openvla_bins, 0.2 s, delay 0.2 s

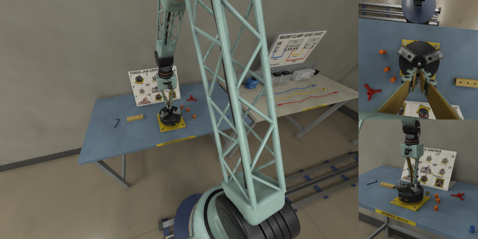R -79 -112 905, 1 66 75, -97 18 -15, 12. Camera 745, 0 -67 -74

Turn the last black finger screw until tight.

126 128 128 128 169 174 0
